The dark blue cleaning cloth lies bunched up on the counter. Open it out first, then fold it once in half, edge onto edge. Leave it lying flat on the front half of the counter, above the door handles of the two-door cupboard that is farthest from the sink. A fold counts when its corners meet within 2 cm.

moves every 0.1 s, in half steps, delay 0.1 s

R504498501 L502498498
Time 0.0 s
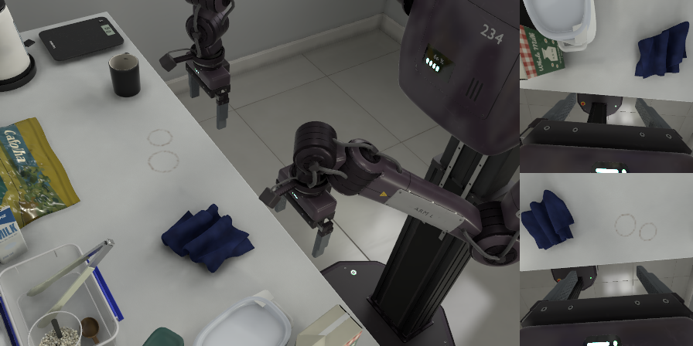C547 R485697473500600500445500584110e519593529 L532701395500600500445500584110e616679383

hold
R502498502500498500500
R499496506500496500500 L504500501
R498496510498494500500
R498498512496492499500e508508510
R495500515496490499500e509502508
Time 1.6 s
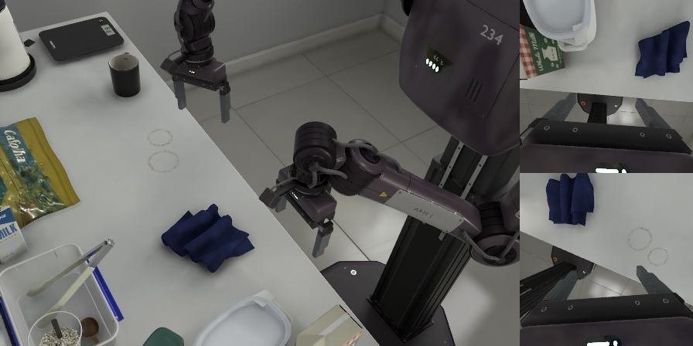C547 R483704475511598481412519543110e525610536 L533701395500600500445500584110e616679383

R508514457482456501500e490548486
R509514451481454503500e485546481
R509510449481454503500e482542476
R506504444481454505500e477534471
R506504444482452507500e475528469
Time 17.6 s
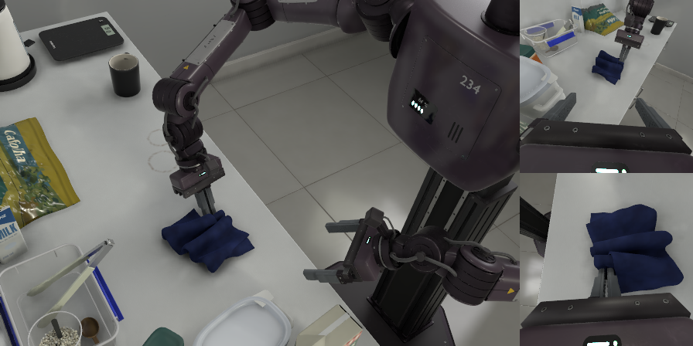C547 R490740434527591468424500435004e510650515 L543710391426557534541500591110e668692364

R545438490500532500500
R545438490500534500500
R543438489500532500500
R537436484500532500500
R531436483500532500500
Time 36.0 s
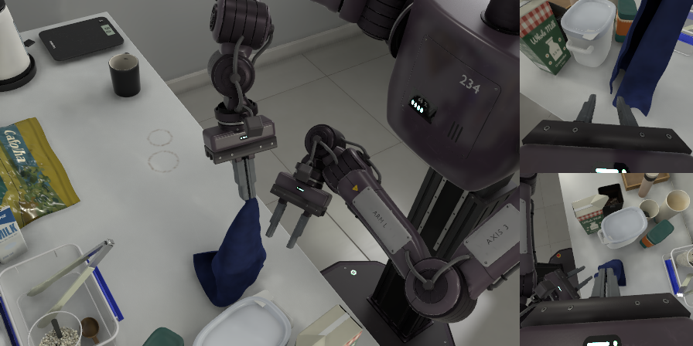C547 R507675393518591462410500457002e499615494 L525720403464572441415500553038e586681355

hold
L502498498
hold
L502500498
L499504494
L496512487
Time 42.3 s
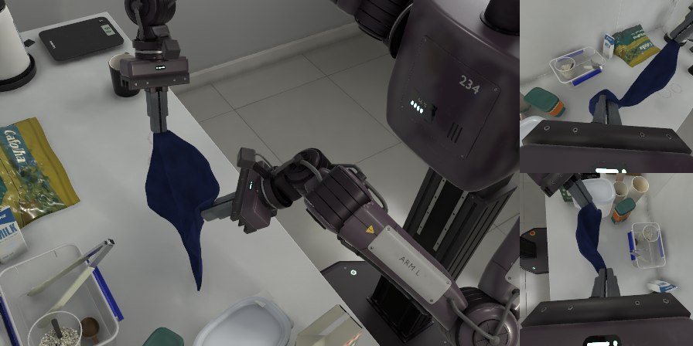C547 R463669425506588454417479449002e507613514 L487682390425563517520498598002e593675338

R458510517499498506500 L464460496499532504500
R465508516497498506500 L472464497499528504500
R469506513497498506500 L476468496500522502500
R476504510499498504500 L482476497500518502500
R482504507499498504500 L486480498500516502500
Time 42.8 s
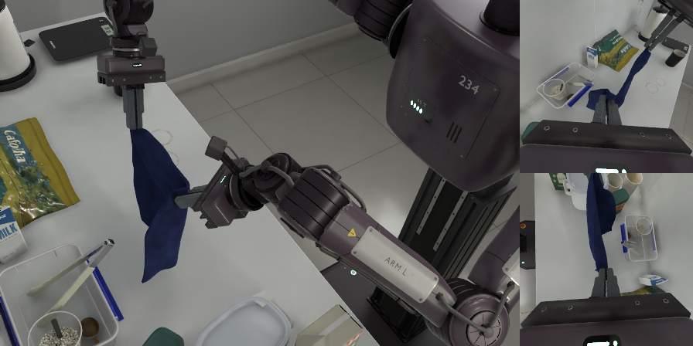C547 R453672429504588452419475447002e506614512 L478673389429562534544500590002e586667337

R491502504 L491486496500510502500
R495498503 L496492499500506502500
R500498502 L502496500
hold
hold
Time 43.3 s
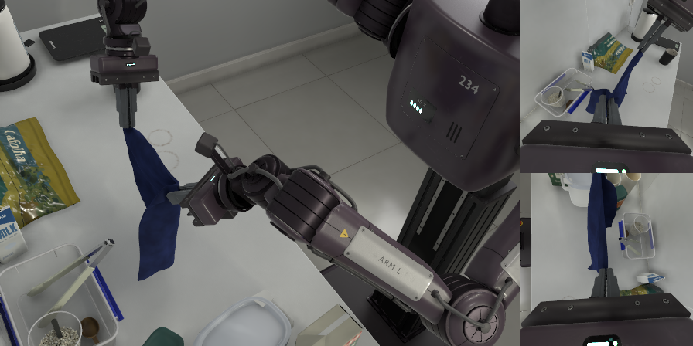C547 R450672430503588452419474447002e506614512 L476672389431561538548500588002e585665337

hold
hold
hold
R504496499
hold
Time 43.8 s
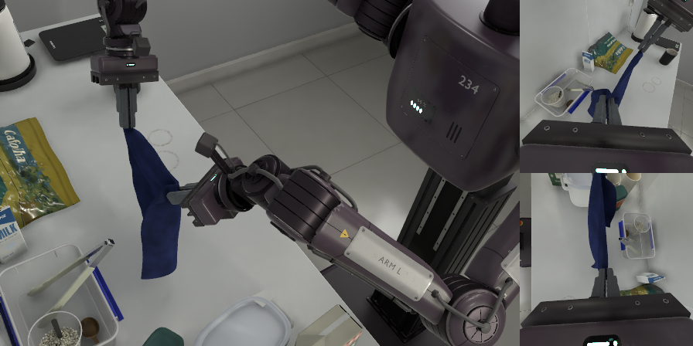C547 R450672430503588452419474447002e506614512 L476672389431561538548500588002e585665337

hold
R504498499
hold
R504498499
hold
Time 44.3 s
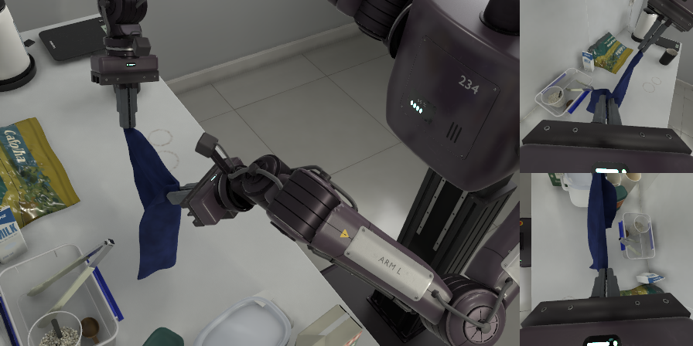C547 R451672429503588452419474447002e506614512 L476672389431561538548500588002e585665337

hold
hold
hold
hold
hold
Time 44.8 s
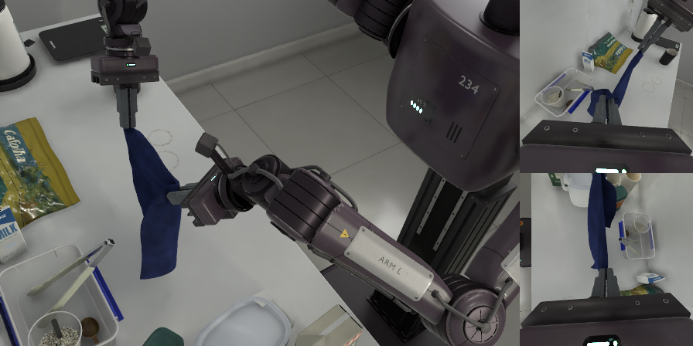C547 R451672429503588452419474447002e506614512 L476672389431561538548500588002e585665337

hold
hold
hold
hold
hold
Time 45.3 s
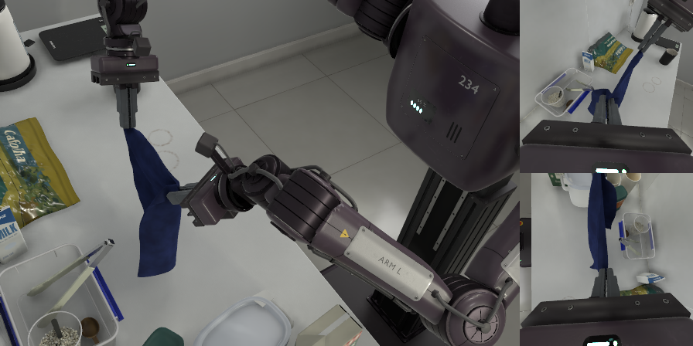C547 R451672429503588452419474447002e506614512 L476672389431561538548500588002e585665337

hold
hold
hold
hold
hold
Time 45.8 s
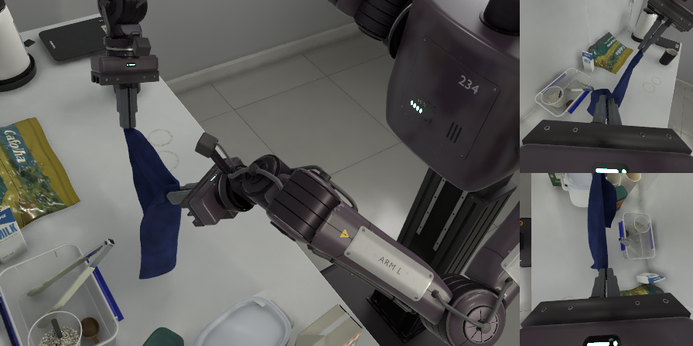C547 R451672429503588452419474447002e506614512 L476672389431561538548500588002e585665337

hold
R500508498 L500508498
R497522495 L497522495500502500500
R491538492 L493536493
R493550493500500500500 L495546493500502498500
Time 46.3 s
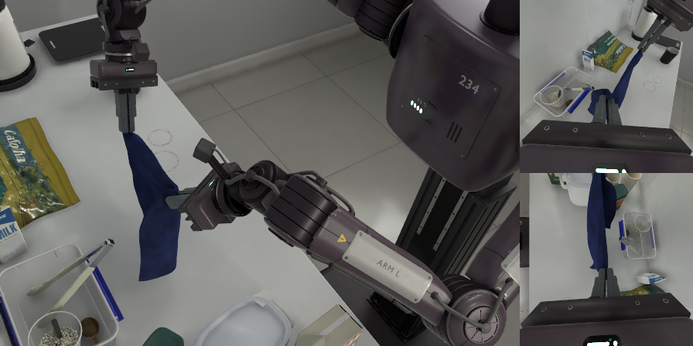C547 R449677429503588452419474447002e505615510 L475676388431562538549500587002e585667338

R511554504502500498500 L511552504498504498500
R531554520505500497500e505514515 L531554518496506497500
R547550531505500497500e513516529 L548552529497508495500
R555546534505500497500e517514531 L557548535497510495500
R557548535505500497500 L557548535497510495500
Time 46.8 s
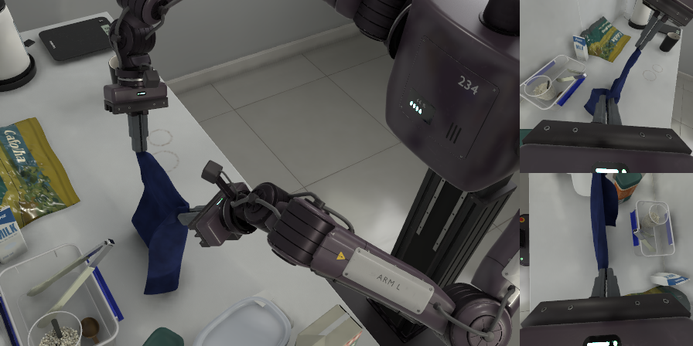C547 R457692434506589456418479446002e508620517 L483691394436565541554500584002e592674338

R553550532505500497500 L555550532497508495500
R553550532505498495500 L553550532497508495500
R553550534505498495500 L555552534497510495500
R553550534507500495500 L553550534497510495500
R553550534507500495500 L553550532495510495500
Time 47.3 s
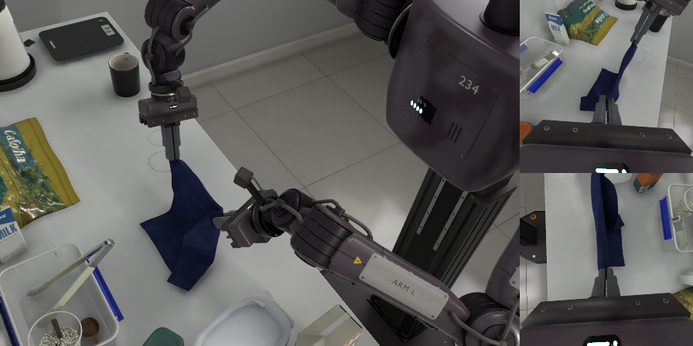C547 R472707443510591460418485445002e514625525 L498706403442569544561501579002e601681339

R551550532505500495500 L552550530495510495500
R549550531505500495500 L551552532497510495500
R547552531507500497500 L549552531497510495500
R549552531507500495500 L550554529495510495500
R550552529505500495500 L552554530497510495500
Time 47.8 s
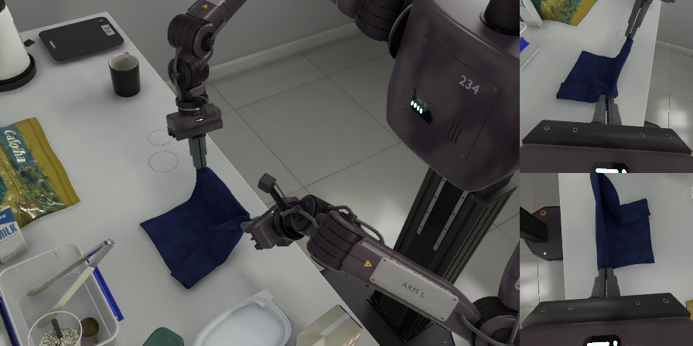C547 R485722452514593465417492445002e519629530 L511721412450574545568501573002e608686340

R547552531505500495500 L549552531497510495500
R546548529505500497500 L544548528497508495500
R540544526505500497500 L540546524497506495500
R537542523505500497500 L537544521497508495500
R531540518505500497500 L533540518497508495500
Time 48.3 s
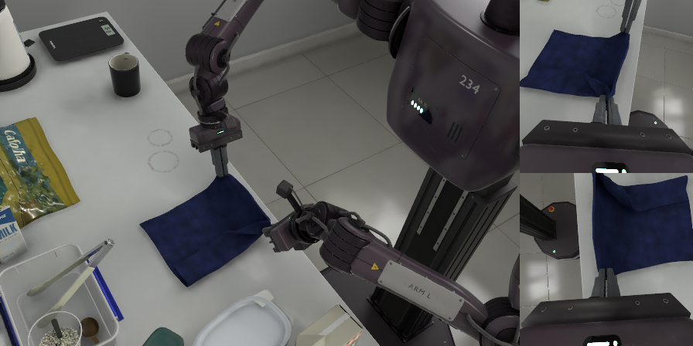C547 R496736460517594469417497445002e521631533 L523735419457578546573500568002e614689342

R526532515505500497500 L526532515
R518522511 L518522511498504500500
L511510506
R506500501
hold
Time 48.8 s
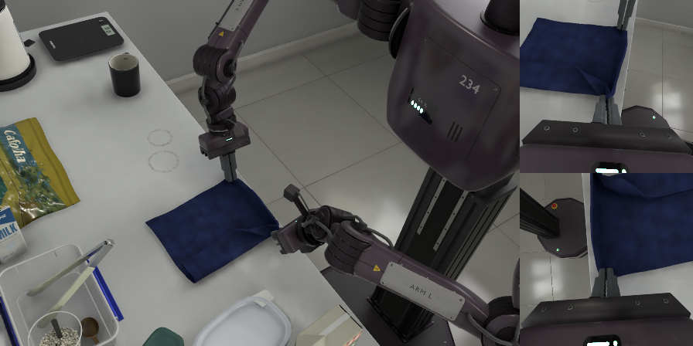C547 R500741462519594471417500445002e521631532 L526740422459579546575500566002e616691343

hold
hold
R502498500 Le514516525
Le530534550
Le531536563
Le531534567
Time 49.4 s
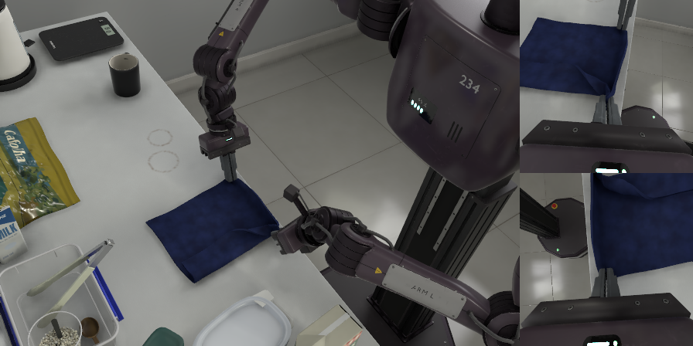C547 R500741462519594471417500445002e521631532 L526740422460579547575500566002e621696352

Le528530572
Le525526576
Le523520577
Le518514580
Le516510582
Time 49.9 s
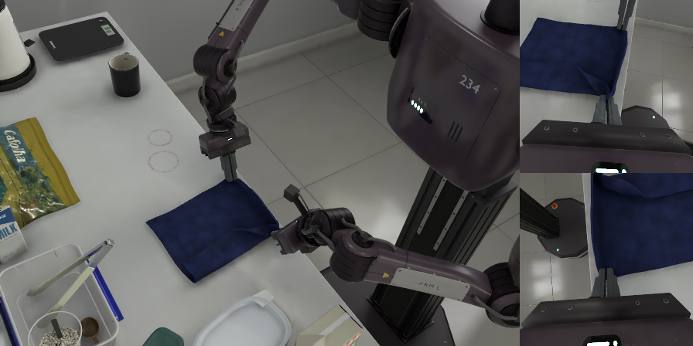C547 R500741462519594471417500445002e521631532 L526740422460579547575500566002e629703373

Le514504582
Le509498583
Le508494581
R499494496 L499494496500496500500e502494555
R493484493 L491484492500490500500e498496524
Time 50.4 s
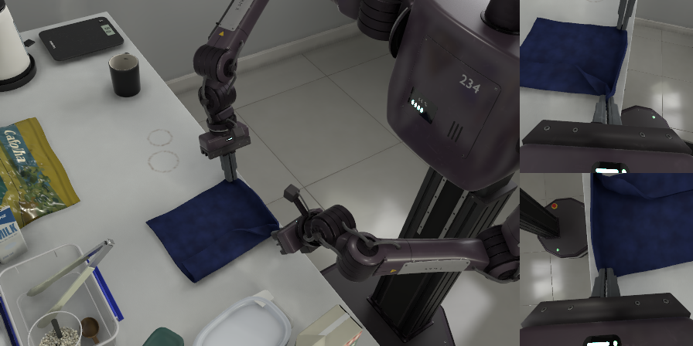C547 R500741462519594471417500445002e521631532 L526740422460579547575500566002e632702394

R482470487498500502500 L482470487498482498500
R471456479495500503500 L471456479500474498500
R467446478495498503500 L464448475500470500500
R464442475495498503500 L462444473498466498500
R462440473495500503500 L461440471498464498500
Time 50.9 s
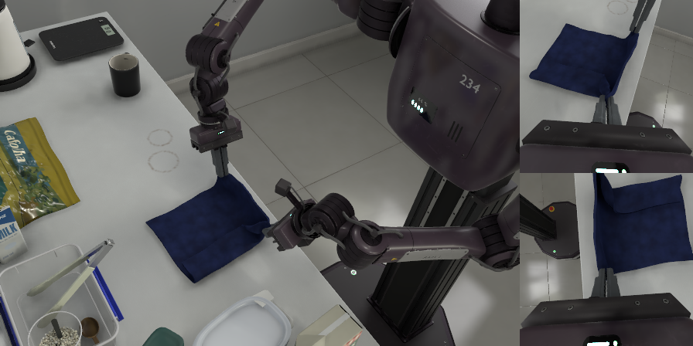C547 R492730458517593468417496445002e521630532 L519730417452580536559499581002e629702395

R461438471495500503500 L459438470500466500500
R462440473495500505500 L459440470500466500500
R464446473 L463444471500464498500
R464446473495500503500 L465446471500464498500
R464446473495498505500 L463446471498466498500
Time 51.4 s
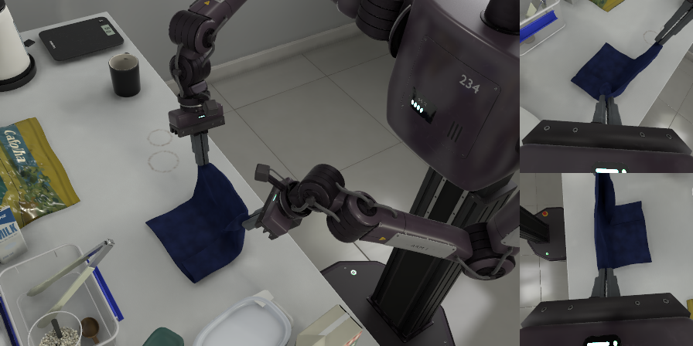C547 R481715450513592464417491445002e518628529 L507714409444581518528498596002e618702386

R464444473495498505500 L463444471498466498500
R464444473495500503500 L463444471500464500500
R464444473495500505500 L465446471500464500500
R464446473495500505500 L465446471498466498500
R462446473495500505500e480480474 L465446471498468498500
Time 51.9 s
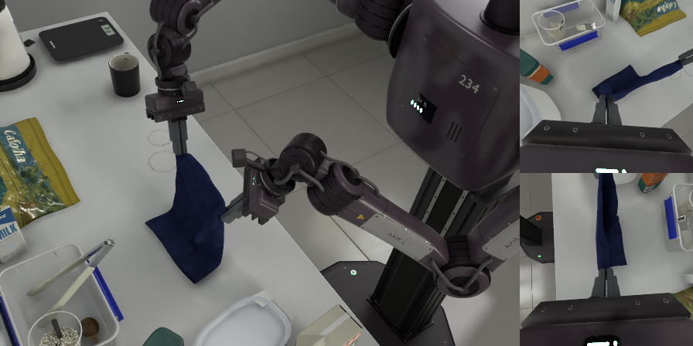C547 R470699443510591459418484445002e513625525 L496699401443582498495498600002e601696376

R460446473495500505500 L463444471500466498500
R461444471495500505500 L461444469500466498500
R459442470495498503500 L457442466500466500500
R459444470495498505500 L459446468500468500500
R465452471495500505500 L465452471498470498500
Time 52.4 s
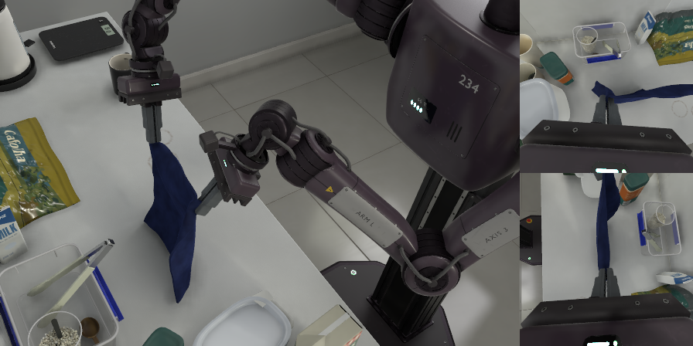C547 R458684435507589455419479446002e508620516 L484684392448583481463499593002e582683372

R470460476 L472458477498474498500
R477468484497500504500 L479466482500480500500
R486476489497500504500 L486476485500486502500
R493484493 L494484491500492502500
R499490494 L499492496500496500500
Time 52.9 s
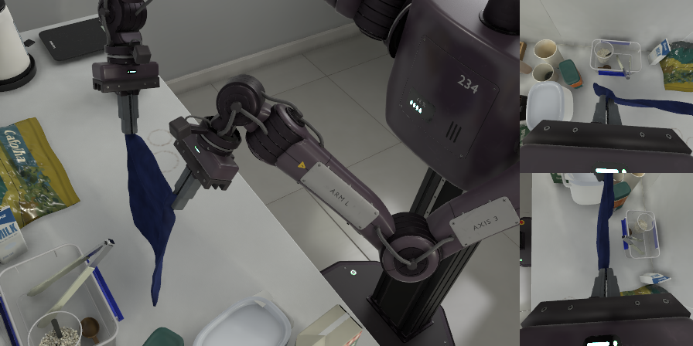C547 R450676430504588452419475447002e505617511 L476675387454584470446500584002e574674371

hold
hold
hold
hold
hold
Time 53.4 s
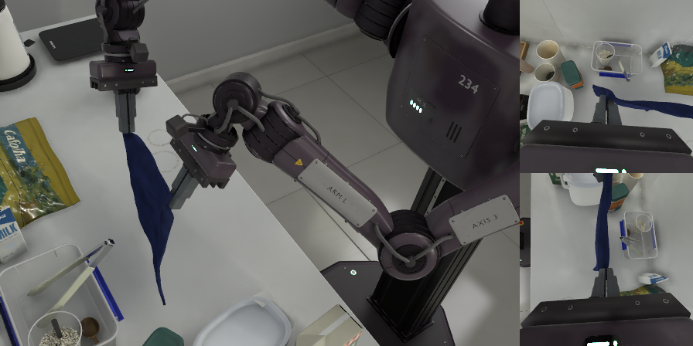C547 R450675429504588452419475447002e505617511 L476675387455584470445500583002e573674371

hold
hold
hold
hold
hold
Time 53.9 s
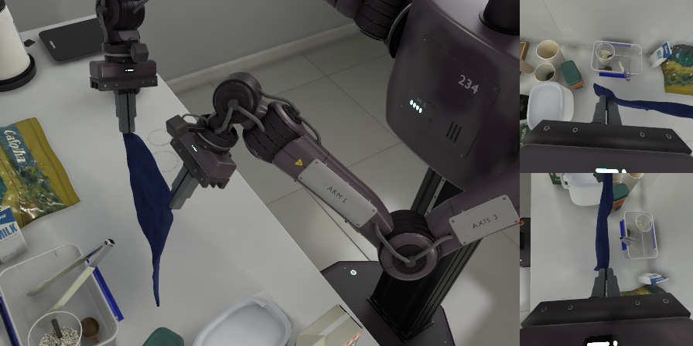C547 R450675429504588452419475447002e505617511 L476675387455584470445500583002e573674371

hold
hold
hold
hold
hold
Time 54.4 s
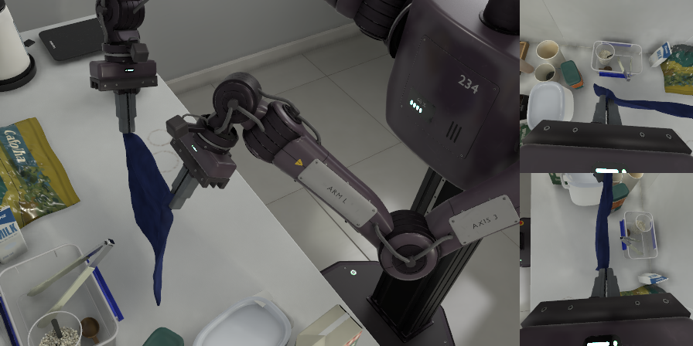C547 R450675429504588452419475447002e505617511 L476675387455584470445500583002e573674371

hold
hold
hold
hold
hold
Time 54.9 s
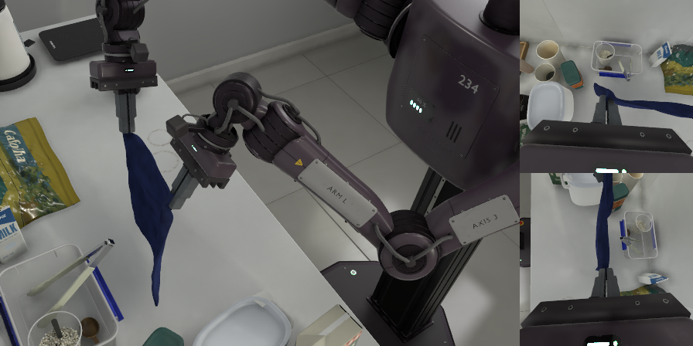C547 R450675429504588452419475447002e505617511 L476675387455584470445500583002e573674371

hold
hold
hold
hold
hold
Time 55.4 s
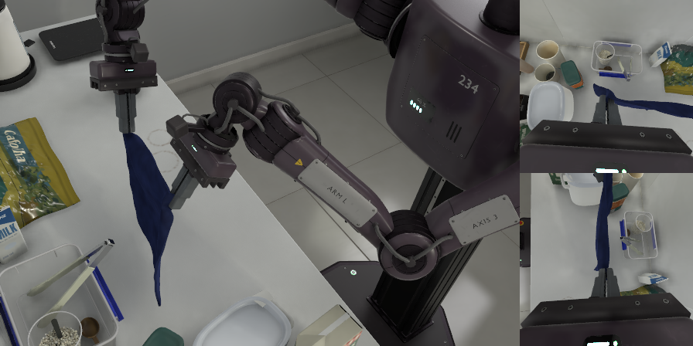C547 R450675429504588452419475447002e505617511 L476675387455584470445500583002e573674371

hold
R502500500
R500510498 L500508498
R500522498 L498522498
R502538500 L500538498500502500500
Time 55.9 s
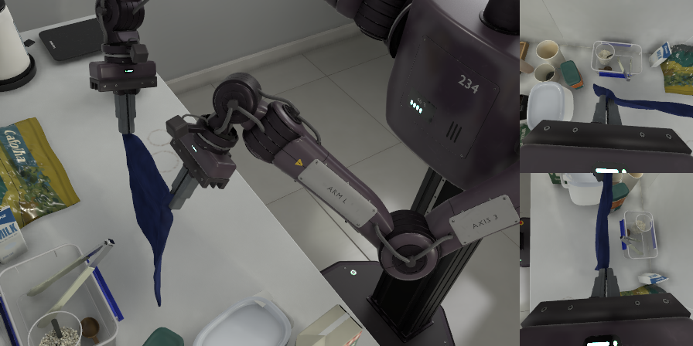C547 R450677429504588452419475447002e505618510 L476676386455584470445500583002e574674371

R508548503502500500500e498506498 L506548501
R524550514502500498500e504512509 L524550514500506500500
R542548524505500497500e510520522 L542550526500510500500
R551548532505500497500e515516527 L551548532500510498500
R553546532505500497500e517516529 L553546532502510498500
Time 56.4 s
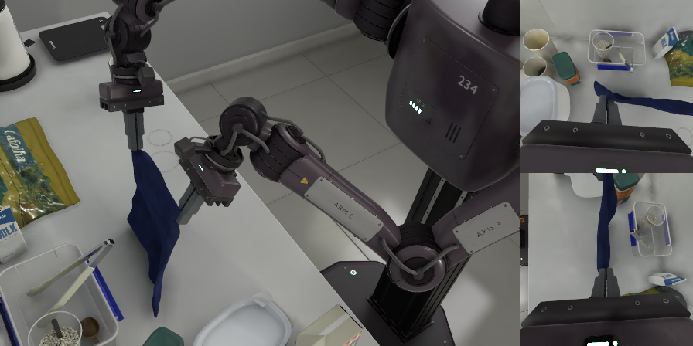C547 R455691433506589455419478446002e507622516 L481690390453584473450500587002e582683369

R551546532505500497500 L551548532502510498500
R549548531505500495500 L549548531500510498500
R549548531505500495500 L547548531500510498500
R550548529505500497500 L547548531500510498500
R550548529505500497500 L550548529500510500500
